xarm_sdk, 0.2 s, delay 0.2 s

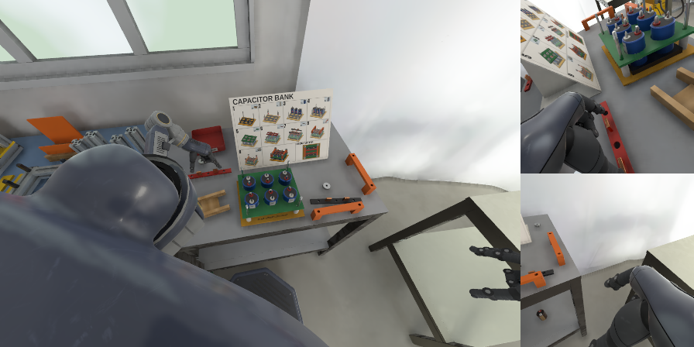R 418 -338 182, 2 50 -87, 100 -7 -2, 94, tips 15 -9 124, 24 98 127, 6 102 125, -10 40 66, -21 39 59. L 330 488 45, -18 -19 -97, -73 69 0, 70, tips 15 12 123, 15 -103 125, 7 -43 74, -10 -40 66, -22 -39 60. Base. Head 35 54. Camera 92 42 631, 48 33 -81, 57 -82 0
right.set_servo_cartesian([418.2, -337.9, 181.9, -178.5, -29.8, 85.1])
right.set_gripper_position(830)
right.move_thumb(15.5, -8.6, 124.1)
right.move_index(23.8, 97.8, 126.7)
right.move_middle(6.2, 102.4, 125.4)
right.move_ring(-10.2, 39.9, 65.9)
right.move_little(-21.3, 39.2, 59.2)
left.set_servo_cartesian([329.7, 488.2, 45.3, 179.9, -15.0, -133.5])
left.set_gripper_position(623)
left.move_thumb(14.7, 12.0, 123.0)
left.move_index(15.1, -103.2, 124.5)
left.move_middle(6.6, -43.4, 73.9)
left.move_ring(-10.1, -40.1, 65.7)
left.move_little(-21.6, -38.8, 59.7)
base.move(0.0, 0.0, 0.0)
head.move(34.9, 54.2)

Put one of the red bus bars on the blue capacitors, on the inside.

right.set_servo_cartesian([418.3, -337.9, 181.8, -178.5, -29.9, 85.1])
right.set_gripper_position(831)
right.move_thumb(15.3, -8.6, 124.1)
right.move_index(24.1, 102.0, 125.2)
right.move_middle(6.2, 102.6, 125.4)
right.move_ring(-10.3, 39.8, 65.9)
right.move_little(-21.7, 39.5, 59.1)
left.set_servo_cartesian([329.4, 487.4, 30.9, 179.9, -15.0, -133.5])
left.set_gripper_position(620)
left.move_thumb(14.8, 11.3, 123.0)
left.move_index(15.1, -105.5, 123.5)
left.move_middle(6.6, -42.7, 73.2)
left.move_ring(-10.1, -40.2, 65.7)
left.move_little(-21.3, -38.8, 59.7)
base.move(-0.1, 0.0, 0.0)
head.move(34.8, 54.2)
